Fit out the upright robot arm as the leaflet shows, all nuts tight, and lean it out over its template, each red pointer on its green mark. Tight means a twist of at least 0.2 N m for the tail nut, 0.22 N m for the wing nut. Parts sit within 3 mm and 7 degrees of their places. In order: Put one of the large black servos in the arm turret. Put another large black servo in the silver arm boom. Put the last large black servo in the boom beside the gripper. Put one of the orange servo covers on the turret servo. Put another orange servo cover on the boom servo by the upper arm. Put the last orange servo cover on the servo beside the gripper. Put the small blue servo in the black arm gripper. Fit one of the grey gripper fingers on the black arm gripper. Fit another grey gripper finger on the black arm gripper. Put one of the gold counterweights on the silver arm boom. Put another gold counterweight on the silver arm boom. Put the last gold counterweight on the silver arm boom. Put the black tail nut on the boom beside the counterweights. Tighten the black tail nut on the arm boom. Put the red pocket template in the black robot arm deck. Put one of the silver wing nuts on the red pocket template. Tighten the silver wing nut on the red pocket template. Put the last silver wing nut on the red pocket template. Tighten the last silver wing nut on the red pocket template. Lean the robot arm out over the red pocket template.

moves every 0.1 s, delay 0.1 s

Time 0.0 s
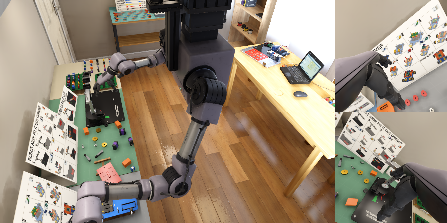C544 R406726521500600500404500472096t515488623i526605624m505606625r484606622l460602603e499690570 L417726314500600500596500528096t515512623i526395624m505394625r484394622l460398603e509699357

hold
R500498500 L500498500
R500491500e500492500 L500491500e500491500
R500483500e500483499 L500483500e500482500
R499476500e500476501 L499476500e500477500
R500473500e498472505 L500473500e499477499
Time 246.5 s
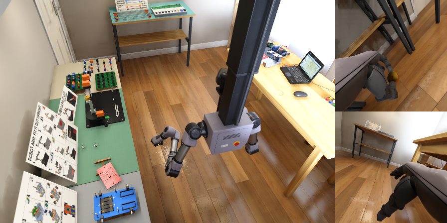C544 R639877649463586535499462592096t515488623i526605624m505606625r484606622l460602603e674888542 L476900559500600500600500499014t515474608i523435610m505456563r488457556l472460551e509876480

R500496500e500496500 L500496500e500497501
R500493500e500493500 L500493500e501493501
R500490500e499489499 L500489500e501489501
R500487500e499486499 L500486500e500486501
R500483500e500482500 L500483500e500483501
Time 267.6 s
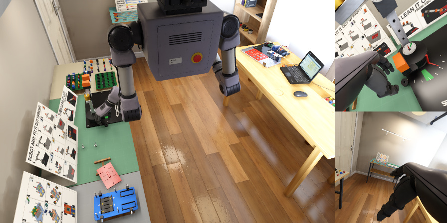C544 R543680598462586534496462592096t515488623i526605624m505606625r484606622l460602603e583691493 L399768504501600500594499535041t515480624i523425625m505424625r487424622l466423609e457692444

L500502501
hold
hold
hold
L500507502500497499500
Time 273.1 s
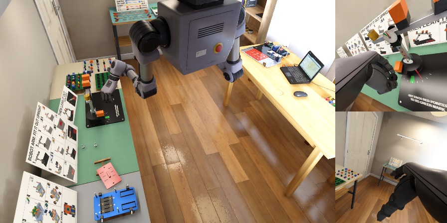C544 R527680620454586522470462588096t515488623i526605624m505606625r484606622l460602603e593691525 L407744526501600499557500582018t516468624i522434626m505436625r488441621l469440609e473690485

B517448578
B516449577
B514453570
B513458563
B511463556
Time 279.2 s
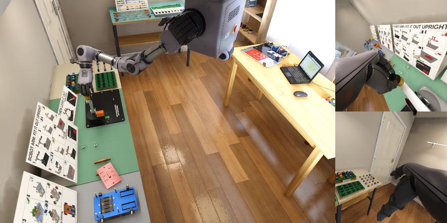C544 R494680641449586502437462568096t515488623i526605624m505606625r484606622l460602603e592691585 L382713506499600500498500600017t516467623i522434626m505436625r488441621l469440609e459666505

Lt502481494i499514496m500506498
L500501500t502483494m500505498
L500501500t501488496i499511497m500504498
Lt501489496
Lt501490497m500504499
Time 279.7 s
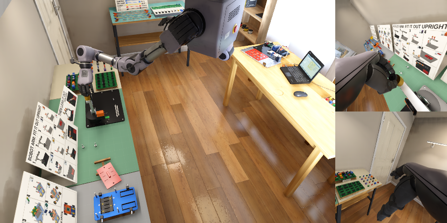C544 R494680641449586502437462568096t515488623i526605624m505606625r484606622l460602603e592691585 L382713506499600500498500600017t516467623i522434626m505436625r488441621l469440609e459666505

L500501500t501489497i499510497
L500503500t502487496i499511497m500504499
L500505501
L501505501
L501503501
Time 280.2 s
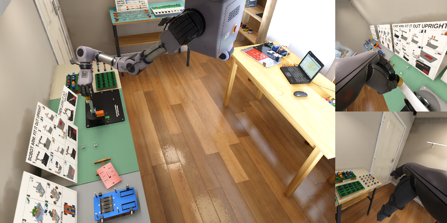C544 R494680641449586501437462568096t515488623i526605624m505606625r484606622l460602603e592691585 L382714505499600500498500600017t516467624i522435625m505436625r488441621l469440609e459666505

Lt502484495i499512497
Lt502482493i499513496m500505498
hold
L501503501500517500500t502482494
L501503500501540500500
L502503500501554500500t503481493i499514496m500506498
L502503499500558500500
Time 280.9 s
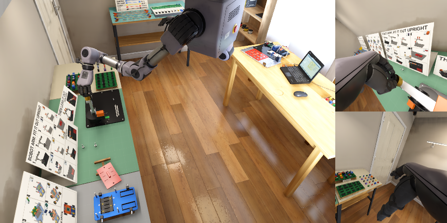C544 R494680641449586501437462568096t515488623i526605624m505606625r484606622l460602603e592691585 L382715506500600501534499594017t515467623i522435625m505436624r488441621l469440609e465672502

L501503499500558501500i499513496
L501503499500559501500
L500502498500559500500t504482493
L500502498500558500500
L499502499500559500500t504479493
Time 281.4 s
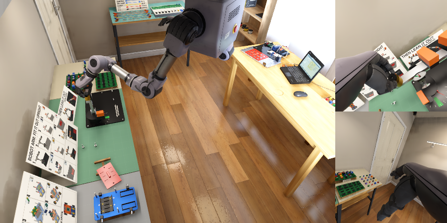C544 R494680641449586501437462568096t515488623i526605624m505606625r484606622l460602603e592691585 L382715505500600500599500516017t515468623i522436625m505437624r488441621l469440609e479686481

L499502499501559500500t503477492
L499502499501558500500
L499502499501559500500t502478493
L499502499501559499500
L499502499501558499500t502481494i499510497m500503499
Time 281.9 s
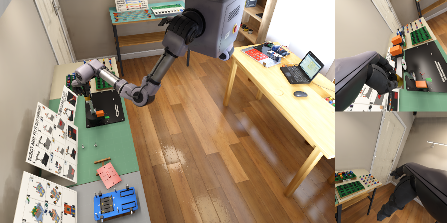C544 R494680641449586501437462568096t515488623i526605624m505606625r484606622l460602603e592691585 L382715504500600499562499421016t516468624i522436625m505437624r488441621l469440609e471679456

L498502500501559500500t501492498i500505499m500501500
L498502501500558500500t500501500i500501500m500501500
L499501501500542500500i500501500m500499500r500499500l500499500
Lt499501500i500500499
L501500500500487499500t499500500m500498500r500498500l500498500
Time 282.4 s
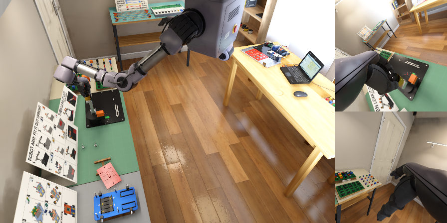C544 R494680641449586502438462568096t515488623i526605624m505606625r484606622l460602603e592691585 L381715505499600500477499403020t517471624i522435625m505437624r488441621l469440609e452665467

L501499500499459500500t499501499i500498500m500497500r500497500l499497500
L502498501499445500500t499505499i501495500m500494500r499493500l499494500
L502498502500441501500t499506500i501494501m500495501r499490500l498491500
L500498502501440502500i500496500l498492500
L501499502501440502500i500499500m500498501
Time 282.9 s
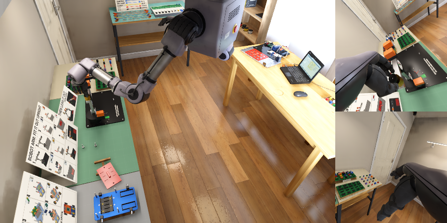C544 R494680641449586501437462568096t515488623i526605624m505606625r484606622l460602603e592691585 L382715505501600498556498417031t515476624i523429625m505431625r487432621l467432609e466675457

L500500501500440502500i500501500
L500500501500439502500
L500500501499439502500
L499499501499440501500i500501500m500501500l500501500
L499499502499439501500t500496500i500504500m500504500r500503500l501504500
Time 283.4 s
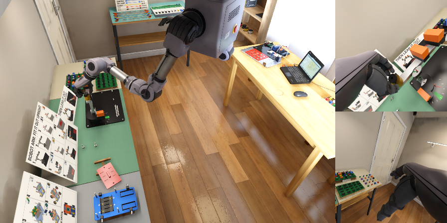C544 R494680641449586502437462568096t515488623i526605624m505606625r484606622l460602603e592691585 L382715505501600500599500512033t515477624i523429625m505429625r487429621l467428609e479685474

L500500501498440501500t500492500i499505500m500505500r501507500l501505500
L500500501498439501500t500491500i499505500m500505500r501509500l501505500
L499499501499440501500t500496500i499506500m500505500r500504500l501505500
L499498501499439501500i499505500m500505500r500504500l501505500
L500498500499441500500t501490497i500506498m500502499r500503500l501505500
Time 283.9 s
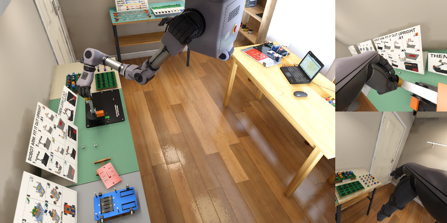C544 R494680641449586502438462568096t515488623i526605624m505606625r484606622l460602603e592691585 L381715505499600500534500594020t515471624i522435626m505435626r488437621l468435609e469677498

L501498500499456499500t503474490i499512495m500506497
Lt504465484i499517493m500509495
L501499500499513499500t504469487m500509496
L501499500500541499500i499518493m500510496r500502500l500501500
L501498499500556499500t504472488i499518494
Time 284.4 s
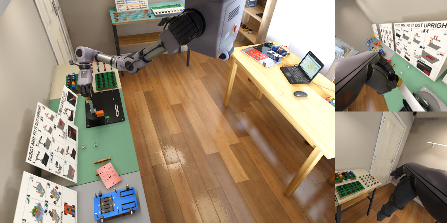C544 R494680641449586502437462568096t515488623i526605624m505606625r484606622l460602603e592691585 L381715505500600499501501600016t515467623i522436625m505435625r488440621l469439609e457664506

L501498499500561500500t503474489i499517494
L501499499500562500500t503476491i499515495m500509497
L500499499499561500500t503478492i499514496
L500498499499561500500t503479492i499513496m500508497
L500498499500560500500t503480493i499512496m500507497
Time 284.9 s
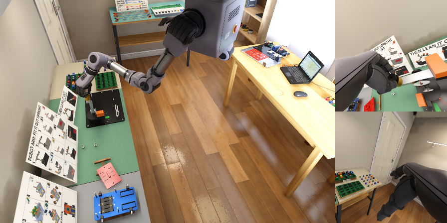C544 R494680641449586501437462568096t515488623i526605624m505606625r484606622l460602603e592691585 L382715505501600498590500544016t515468624i522436625m505436625r488442621l469440609e477683489

L499499499501561500500t502482494i499511497
L499499499501562500500t502483494i499510497m500506498
L499498499501562500500
L499498500501561500500m500505498
L499499500501561499500t501481494
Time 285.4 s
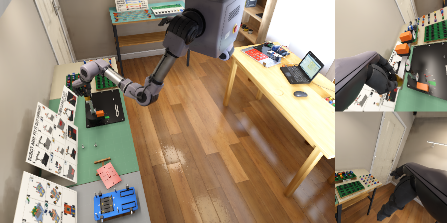C544 R494680641449586501437462568096t515488623i526605624m505606625r484606622l460602603e592691585 L382715505500600498580498440017t516469624i522437625m505436625r488442621l469440609e475682461

L499499500501561499500t501482494m500505498
L498498500501562499500t500492498i500504499m500502500
L498499500501561499500t501500500i500499500m500500501
L499498501502544500500t500501500m500499500r500499500l500499500
hold
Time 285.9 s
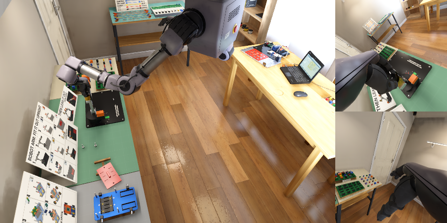C544 R494680641449586502438462568096t515488623i526605624m505606625r484606622l460602603e592691585 L382715505500600498485498401019t517470624i522435626m505436625r488442621l469440609e455668464

L500500501500488500500t499500500i500499500m500498500r500498500l500498500
L499500501499460500500t499501500i500498500m500497500r500497500l499497500
L501500500500445500500t499505499i501494500m500494500r499493500l499493500
L502500500501439501500t499506499i501494500r499490500l498491500
L501500501501440502500i500496500r499491500l498492500
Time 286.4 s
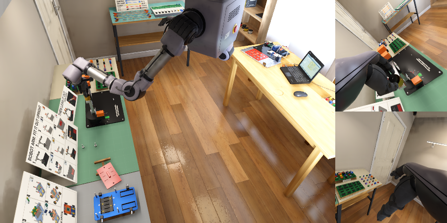C544 R494680641449586501437462568096t515488623i526605624m505606625r484606622l460602603e592691585 L382715505501600498535498406028t515474624i522432625m505431625r488436621l468435609e461672458

L500500501500439502500t500502500
L500500501500439502500t500500501
L500500501499440502500
L500500501499440501500
L500500502499440501500t500499500i500501500l500501500
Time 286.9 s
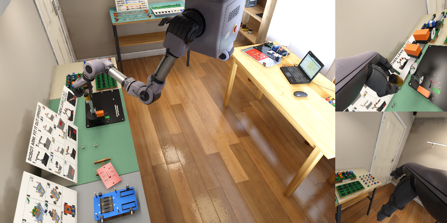C544 R494680641449586502437462568096t515488623i526605624m505606625r484606622l460602603e592691585 L382715505501600500599499489033t515477625i523429625m505429625r487429621l467428609e478685468

L500500502498439501500t500495500i500505500m500504500r500503500l501504500
L500500501498440501500t500494500m500507500r501507500l501505500
L499499501498440501500i499506500m500505500r501509500l501505500
L499499501498439500500t500495500i499506500m500505500r500504500l501505500
L499499501499440500500t500495500m500504500r500504500l501505500
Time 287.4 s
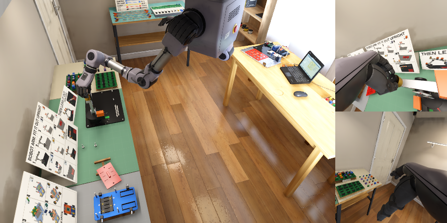C544 R494680641449586502438462568096t515488623i526605624m505606625r484606622l460602603e592691585 L381715505499600500553500585022t515472625i522435626m505435625r488436621l468434609e473680494

L500499501499441500500t501491497i500505498m500502499r500504500l501505500
L502499501499457499500t503477492i499511496m500507497
L502498501499481499500t504470487i499516494m500509496
Lt503475490i499515495
Lt502475490i499516494m500512496r500502500l500502500
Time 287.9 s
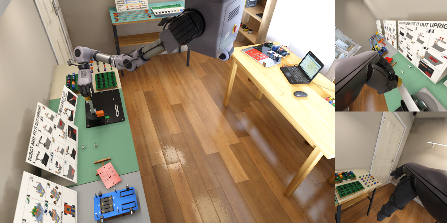C544 R494680641449586502438462568096t515488623i526605624m505606625r484606622l460602603e592691585 L381715505499600499484501599016t516467624i522437625m505434626r488441621l469439609e455662507

Lt501477491
Lt501478491i499515495m500511496
Lt501480493i499513496m500510496
L502499500500518498500t500482494i499511497m500509497
L503498500500542497500t500484495
L503498500500557497500t500485495i499509497m500508497
L503498499500560498500t500486496i499508498
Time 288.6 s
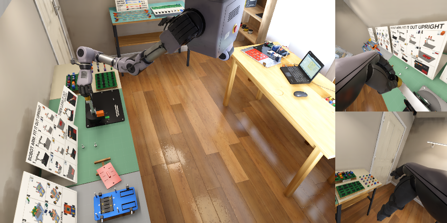C544 R494680641449586501437462568096t515488623i526605624m505606625r484606622l460602603e592691585 L381715505500600499513501599017t516468624i522437625m505435626r488442621l469441609e461669503

L503498499500561499500t499488496m500507497
L503498498500562499500t499489496
L502498498501560499500i499508497
L501498498501561500500t498490497
L501498498501562500500t498488496
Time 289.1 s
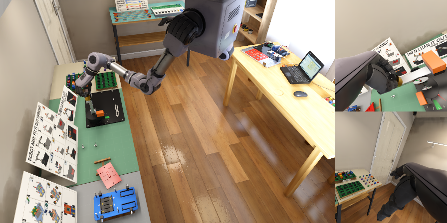C544 R494680641449586501437462568096t515488623i526605624m505606625r484606622l460602603e592691586 L382715506502600499594498534017t516468624i522437626m505435626r488442621l469441609e478685484

L500498498501563500500t499484495i499509497m500508497
L500498498501561500500t500481494i499510497
L499498498501562500500t501481493i499510497m500509496
L498498498501561499500
L498498498502562499500t501483495i499508498m500508497
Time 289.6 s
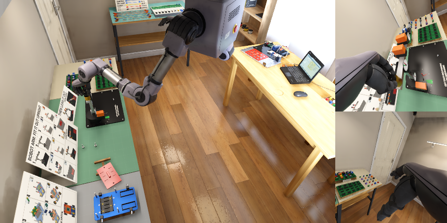C544 R494680641449586501437462568096t515488623i526605624m505606625r484606622l460602603e592691585 L383715505502600498573497432016t515468624i522438625m505436625r488442621l469441609e472679458

L498498498502561499500t500492498i500504499m500503499
L497498498502561499500t499500500i500499500m500499500
L498497500502544500500t499500500m500499500r500499500l500499500
Lt499501500m500499500
L499499501500488500500i500500499m500499500r500498500l500498500
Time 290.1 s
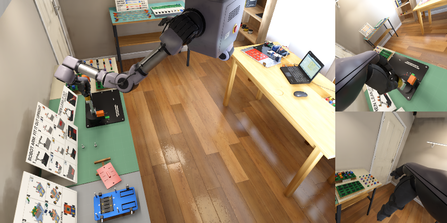C544 R494680641449586502438462568096t515488623i526605624m505606625r484606622l460602603e592691585 L382714504501600499480499402020t515471625i522436625m505435625r488442621l469441609e452665467

L499500500499460500500t500501499i500499499m500497500r500497500l499497500
L501500500499445500500t500504499i501495500m500494500r499493500l499493500
L502500501499440501500t500507499i501493500m500495500r499489500l498492500
L501500501500440502500t500505500l498491500
L500500501500439502500i500497500
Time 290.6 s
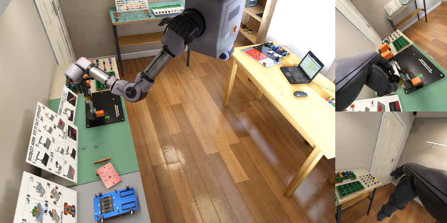C544 R494680641449586501437462568096t515488623i526605624m505606625r484606622l460602603e592691585 L382714505503600498545497411030t515475624i522431625m505429625r488435621l468434609e465674457

L500500501499439502500t500500501r500498500
L499500501498440502500i500501501
L500500501498440501500
L500500501498440501500t500499500i500500501m500501500l500501500
L500500501498439501500t500495500i500503500m500504500r500504500l501504500
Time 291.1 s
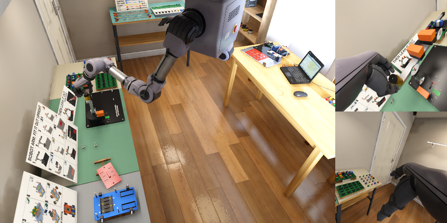C544 R494680641449586502437462568096t515488623i526605624m505606625r484606622l460602603e592691585 L382714505502600500600498500033t515477624i523429626m505429625r487429621l467428609e478685473

L500500501497439500500t500494500i499506499m500508500r501507500l501505500
L500500501497440500500i499508499m500505500r500504500l501505500
L499499501497440500500t500495500i499506500m500505500r500504500l501505500
L500499500498439500500t500496500i500499500m500504500r500504500l501505500
L500499500498441500500t501491498i500504499m500503499r501506500l501505500
